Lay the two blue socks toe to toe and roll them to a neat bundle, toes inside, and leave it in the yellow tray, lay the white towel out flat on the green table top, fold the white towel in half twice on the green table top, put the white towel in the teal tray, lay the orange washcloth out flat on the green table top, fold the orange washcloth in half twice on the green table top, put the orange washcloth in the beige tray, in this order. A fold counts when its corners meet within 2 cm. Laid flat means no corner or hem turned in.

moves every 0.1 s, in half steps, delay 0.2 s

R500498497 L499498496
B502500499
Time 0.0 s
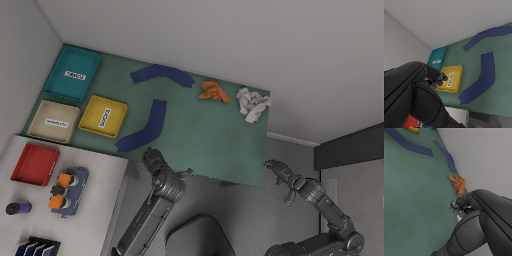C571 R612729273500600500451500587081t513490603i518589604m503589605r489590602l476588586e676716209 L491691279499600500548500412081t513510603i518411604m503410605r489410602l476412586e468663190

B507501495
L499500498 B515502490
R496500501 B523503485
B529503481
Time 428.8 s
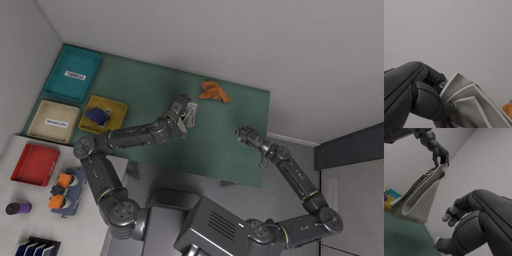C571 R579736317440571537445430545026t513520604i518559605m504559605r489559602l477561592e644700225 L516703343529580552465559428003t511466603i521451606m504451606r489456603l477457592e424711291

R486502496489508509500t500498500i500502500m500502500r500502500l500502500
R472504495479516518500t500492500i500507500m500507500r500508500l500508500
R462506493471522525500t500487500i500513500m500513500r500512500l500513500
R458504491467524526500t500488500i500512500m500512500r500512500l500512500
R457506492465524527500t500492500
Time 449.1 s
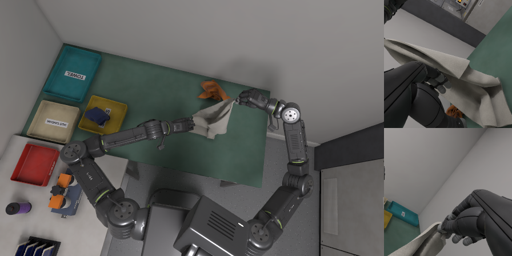C571 R567692341441577524433437539000t517540605i514551607m504538605r489539602l476540592e628707260 L518740327525589537405529494050t513492604i518429605m503429605r490429602l477427592e414708284

hold
hold
hold
hold
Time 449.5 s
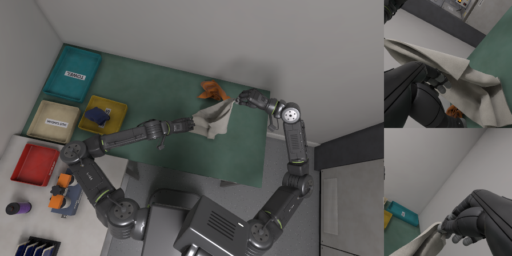C571 R567692341441577524433437539000t517540605i514551607m504538605r489539602l476540592e628707260 L518740327525589537405529494050t513492604i518429605m503429605r490429602l477427592e414708284

hold
hold
hold
hold
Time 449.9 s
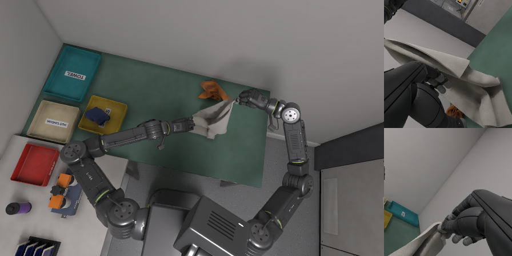C571 R567692341441577524433437539000t517540605i514551607m504538605r489539602l476540592e628707260 L518740327525589537405529494050t513492604i518429605m503429605r490429602l477427592e414708284

hold
hold
hold
hold
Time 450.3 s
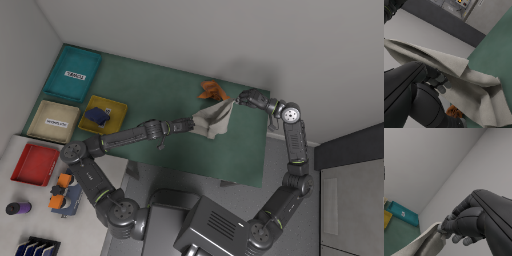C571 R567692341441577524433437539000t517540605i514551607m504538605r489539602l476540592e628707260 L518740327525589537405529494050t513492604i518429605m503429605r490429602l477427592e414708284

hold
hold
hold
hold
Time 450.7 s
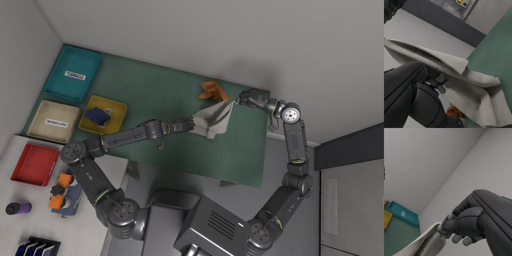C571 R567692341441577524433437539000t517540605i514551607m504538605r489539602l476540592e628707260 L518740327525589537405529494050t513492604i518429605m503429605r490429602l477427592e414708284

hold
R498496491503496500500 L503498497510510499500t500495500i500505500m500505500r500505500l500505500
R497492487503490500500 L505498496517520498500i500502500m500501500
R496490483503484500500 L507498496523528499500t501486499i500507500m500503500
R494490481502482499500 L509498495526530499500t500499500i500501500m500501500
R494490481502482499500 L509496495526532499500t500491499i500506499m500505499
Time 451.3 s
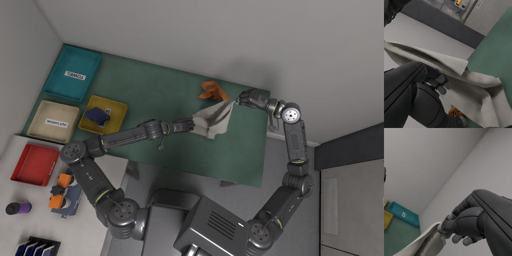C571 R566692340441577523432436537000t517540605i514551607m504538605r489539602l476540592e628707260 L518740327527588540405530499044t513489604i518432605m504432605r490433602l477431592e414708284

R494488481502482499500 L509496495526532499500t499504500i500499500m500502500
R494486481501482502500 L510496497524532498500i500499500
R494486481501482502500 L510498497526532496500
R493488480503482500500 L510498497526532496500
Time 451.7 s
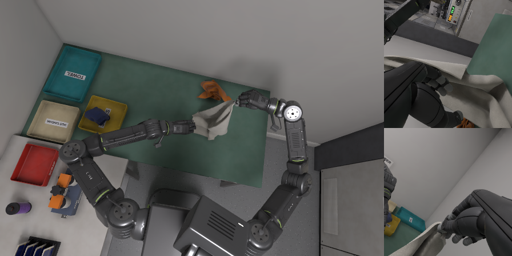C571 R566690338439577518429436530000t517540605i513551607m504538605r489539602l476540592e627706262 L520740326535582546406529520033t513482604i518436605m504435605r490434602l477432592e414706285

R493488480502482499500 L510498494527534498500
R493488480502482499500e495488510 L510496494526534499500
R494488481502482499500 L509496495526534499500
R494490481500482500500e499482508 L509496495527532498500
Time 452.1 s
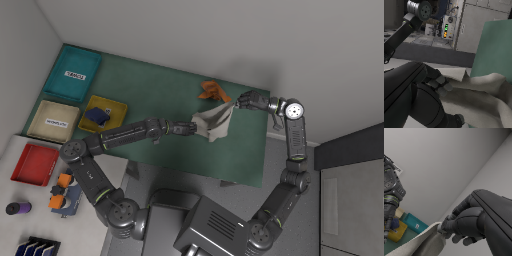C571 R565688335437577513426436522000t517540605i513551607m504537605r489539602l476540592e625706264 L521739326545574550412526540040t512487604i518434605m504435605r490434602l477432592e415706285

R494488481501482502500 L510498497527532498500
R494488481503484500500e499480508 L510498497526532496500e515518505
R496488483503484500500 L509498498524532498500
L510498497526534499500
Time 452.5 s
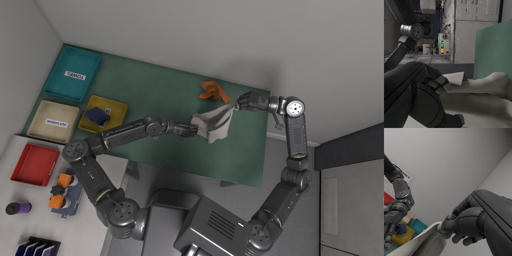C571 R564687332436577507424436515000t517540605i513551607m504537605r489539602l476540592e625704265 L523739326555567551421519559040t512487604i518434605m504435605r490434602l477432592e416709285

R498494491 L510498497527534498500
L511498498527532498500
R499498496500498500500 L511498498524530498500
L507498499517522498500
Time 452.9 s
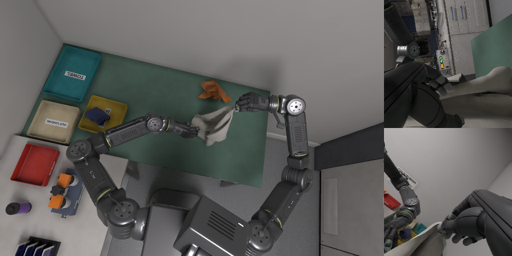C571 R563686330436577504424436509000t517540605i513551607m504537605r489539602l476540592e625702266 L525739326565559549434511574040t512487604i518434605m504435605r490434602l477432592e419711286

L503496497
hold
hold
hold
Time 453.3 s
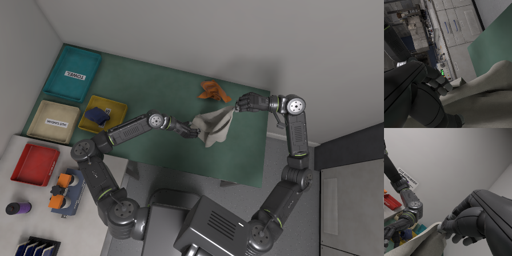C571 R563686330436577503424436508000t517540605i513551607m504537605r489539602l476540592e625702266 L527738326572553545445503583040t512487604i518434605m504435605r490434602l477432592e421713287

hold
hold
hold
R497498497
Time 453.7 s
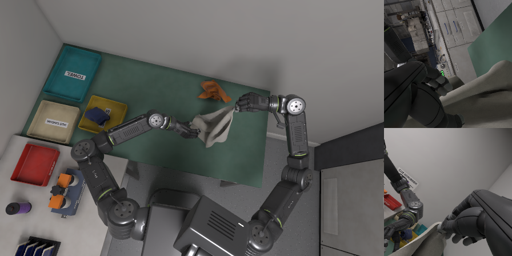C571 R563685330436577503424436508000t517540605i513551607m504537605r489539602l476540592e625702266 L527738325572553545445503584040t512487604i518434605m504435605r490434602l477432592e421713287

hold
hold
hold
hold
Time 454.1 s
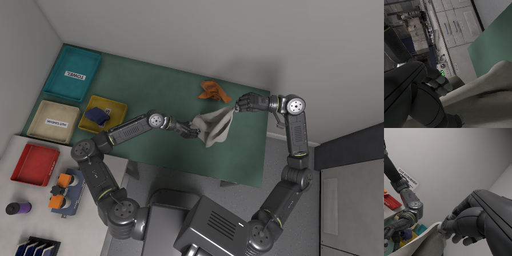C571 R563685330436577503424436508000t517540605i513551607m504537605r489539602l476540592e625702266 L527738325572553545445503584040t512487604i518434605m504435605r490434602l477432592e421713287

hold
hold
hold
L500500497502502499500m500501500l500501500
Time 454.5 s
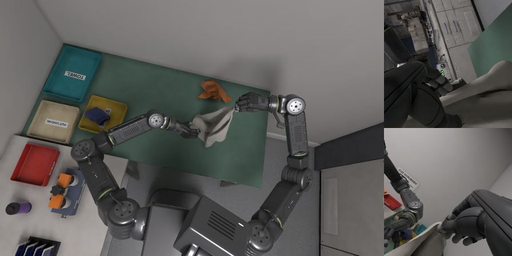C571 R563685330436577503424436508000t517540605i513551607m504537605r489539602l476540592e625702266 L526738325572553545445503584040t512487604i518434605m504435605r490434602l477432592e421713287

L508502493504506499500t501495500i500505500m500505500r500505500l500505500
L515504493509512498500
L522506489512518495500t501500500i500501500m500501500
L525506486513520494500t500493499i500503499m500502499
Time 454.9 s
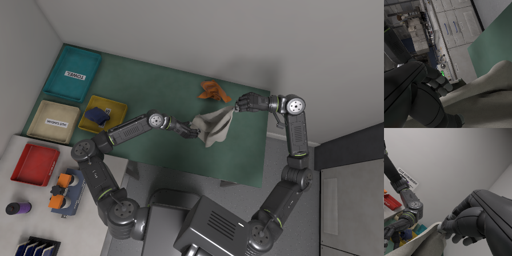C571 R563685330436577503424436508000t517540605i513551607m504537604r489539602l476540592e625702266 L527738325573552545446502584038t512486604i518435605m504436605r490435602l477434592e421714287

L525506486513522494500t500499500i500501500m500501500
L524504485513522494500t500495500i500503500m500502500
L524504485513522494500t501487497i500508499m500504499
L525506483512520492500t500502500i500500501m500499500
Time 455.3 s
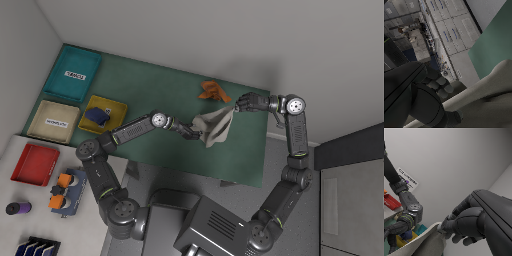C571 R563685330436577503424436508000t517540605i513551607m504537604r489539602l476540592e625702266 L531739324578547540455498589028t513480604i518439605m504439605r490439602l477437592e425716289

L525506483512520492500m500499500
L525506483513520494500t499508502i500496501m500498501
L524506485513520494500
L525506486513522494500e530506514
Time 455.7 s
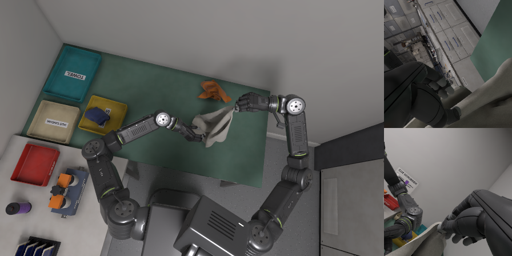C571 R563685330436577503424436508000t517540605i513551607m504537604r489539602l476540592e625702266 L535740321584542534466493594025t513479603i518441606m504440605r490439602l477437592e429719290

L525506486512522495500
L524506488512520495500
L518504490507514496500
L509502492506508498500
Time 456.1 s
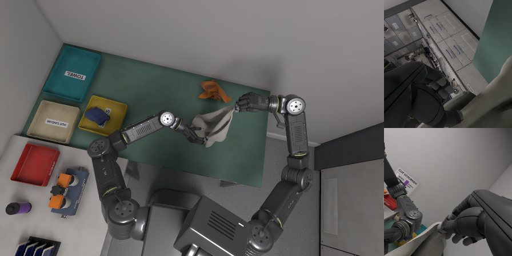C571 R563685330436577503424436508000t517540605i513551607m504537604r489539602l476540592e625702266 L539741319589537526477488596030t512482605i518440606m504439605r490439602l477437592e434721291

hold
hold
hold
hold
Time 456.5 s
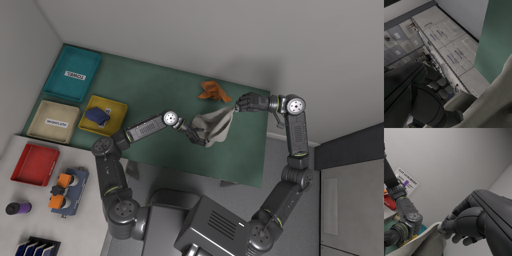C571 R563685330436577503424436508000t517540605i513551607m504537604r489539602l476540592e625702266 L541742318591534522482484597030t512482605i518440606m504439605r490439602l477437592e436721292

hold
hold
hold
hold
hold
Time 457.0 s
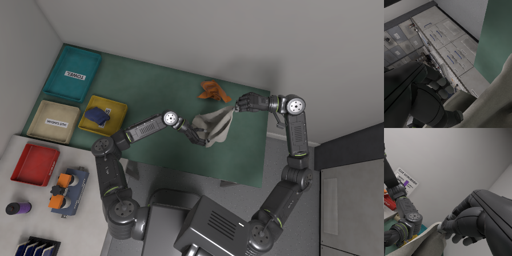C571 R563685330436577503424436508000t517540605i513551607m504537604r489539602l476540592e625702266 L541742318591534522483484597030t512482605i518440606m504439605r490439602l477437592e436721292

hold
hold
hold
hold
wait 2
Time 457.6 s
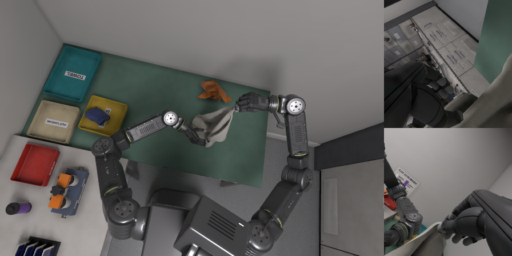C571 R563685330436577503424436508000t517540605i513551607m504537604r489539602l476540592e625702266 L541742318591534522482484597030t512482605i518440606m504439605r490439602l477437592e436721292

hold
hold
hold
hold
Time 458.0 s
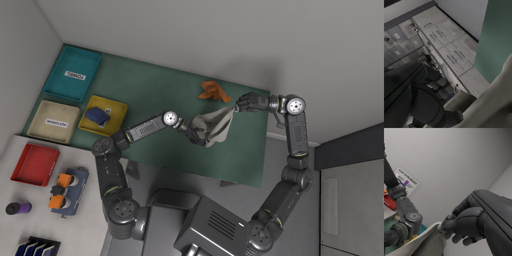C571 R563685330436577503424436508000t517540605i513551607m504537604r489539602l476540592e625702266 L541742318591534522482484597030t512482605i518440606m504439605r490439602l477437592e436721292

hold
hold
hold
hold
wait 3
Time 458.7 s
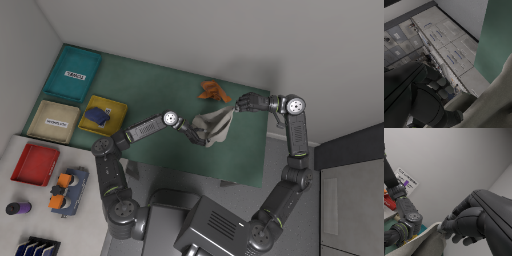C571 R563685330436577503424436508000t517540605i513551607m504537604r489539602l476540592e625702266 L541742318591534522482484597030t512482605i518440606m504439605r490439602l477437592e436721292

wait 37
L503502492
L508504488
L511504485
L517504486
L520506486
L524506488
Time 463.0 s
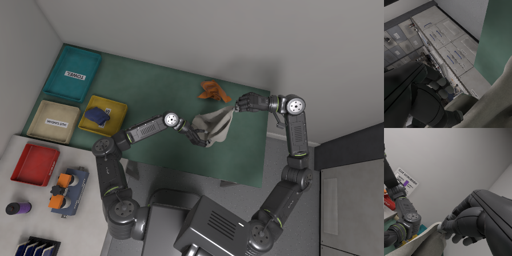C571 R563685330436577503424436508000t517540605i513551607m504536604r489539602l476540592e625702266 L543743317591534522482484597030t512482605i518440606m504439605r490439602l477437592e437722292

L525508489
L526508491
L529508491
L529508491
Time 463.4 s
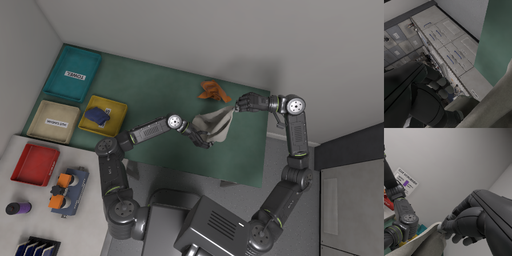C571 R563685330436577503424436508000t517540605i513551607m504536604r489539602l476540592e625702266 L547744315591534522483484597030t512482605i518440606m504439605r490439602l477437592e439723292

L522506492
hold
hold
hold
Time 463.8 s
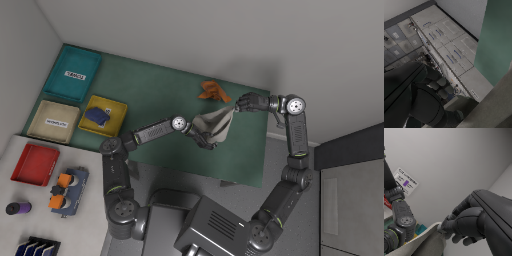C571 R563685330436577503424436508000t517540605i513551607m504536604r489539602l476540592e625702266 L551745314591534522483484597030t512482605i518440606m504439605r490439602l477437592e443724293

hold
Lt500495500i500505500m500504500r500503500l500503500
Lt500494500i500507500m500505500r500505500l500505500
Lt500494500i500507500m500506500l500505500
Lt500495500i500507500m500506500r500505500l500505500
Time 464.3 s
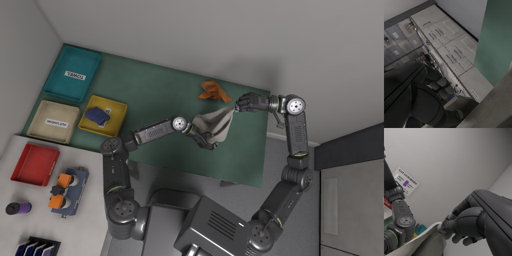C571 R563685330436577503424436508000t517540605i513551607m504536604r489539602l476540592e625702266 L551746314591534522482484597025t513480605i518442606m504441606r490440602l477439592e443725293

Lt500496500i500507500m500506500r500505500l500505500
Lt500495500i500507500m500506500r500505500l500505500
Lt500495500i500507500m500506500r500505500l500505500
Lt500495500i500506500m500506500r500505500l500505500
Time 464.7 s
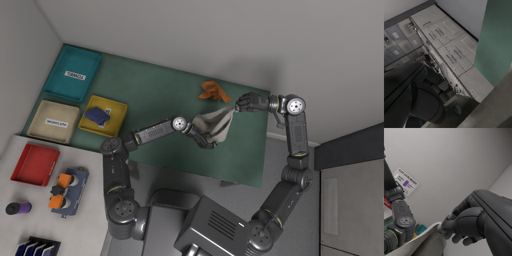C571 R563685330436577503424436508000t517540605i513551607m504536604r489539602l476540592e625702266 L551745314591534522482484597011t513473605i518451606m504449606r490447602l477445592e443725293

Lt500495500i500508498m500506500r500505500l500505500
Lt500494500m500506500r500505500l500505500
Lt500493499m500506499r500505500l500505500
Lt500494499i499504499m500502499r500506500l500507500
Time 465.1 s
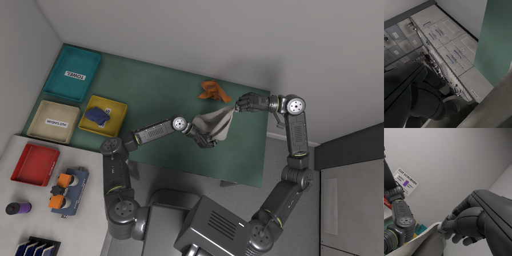C571 R563685330436577503424436508000t517540605i513551607m504536604r489539602l476540592e625702266 L551745314591534522482484597002t513470605i518456606m504456606r490453602l477451592e443725293

Lt501485495i499509496m500505497r500507500l500507500
Lt502477491i498513494m500507496
Lt503474489i498516493m501508496
hold
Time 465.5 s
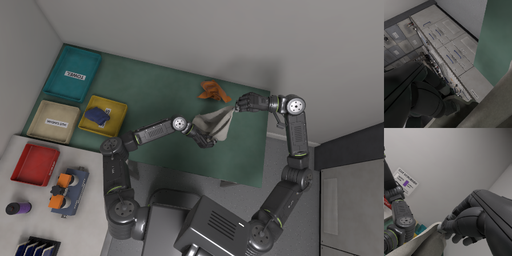C571 R563685330436577503424436508000t517540605i513551607m504536604r489539602l476540592e625702266 L551745314591534522482484597000t512469606i519456606m503457606r490460602l476459592e443725293

hold
Li499516493
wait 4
B503500504
B512498517
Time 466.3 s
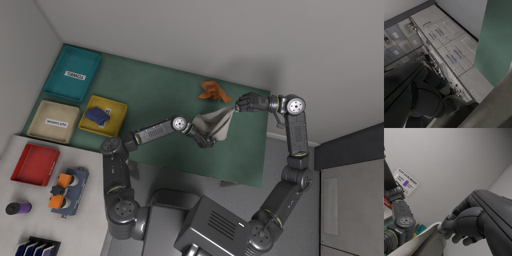C571 R563685330436577503424436508000t517540605i513551607m504536604r489539602l476540592e625702266 L551745314591534522482484597000t513468606i519457606m504458606r490462602l477461592e443725293

B523497535
B531497547
B533497549
B527497541
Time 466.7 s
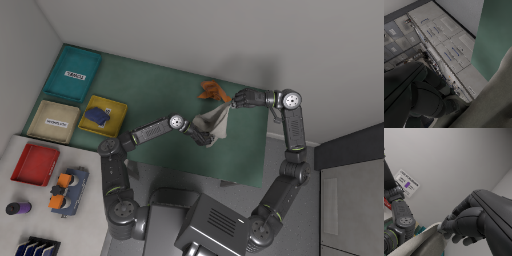C571 R558685336436577500423436504000t517540605i513551607m504536604r489539602l476540592e623702277 L547745319590534527477484596000t513468606i519457606m504458606r490462602l477461592e440725294

B516498525
hold
hold
hold
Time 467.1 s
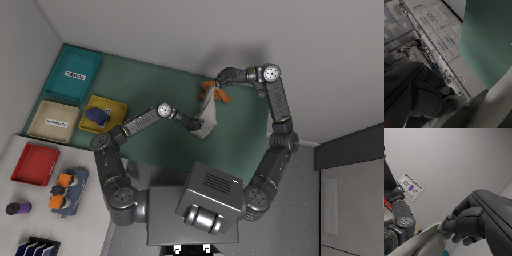C571 R544686355436577491423436495000t517540605i513551607m504536604r489539602l476540592e617702300 L536746336586534537466485593000t513469606i519457606m504458606r490462602l477461592e433725296

hold
hold
hold
hold
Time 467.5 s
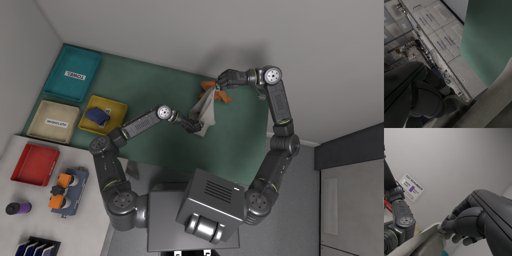C571 R545685351436577492423436495000t517540605i513551607m504536604r489539602l476540592e617702300 L536745334586534538466484593000t513469606i519457606m504458606r490462602l477461592e433725295

hold
hold
hold
hold
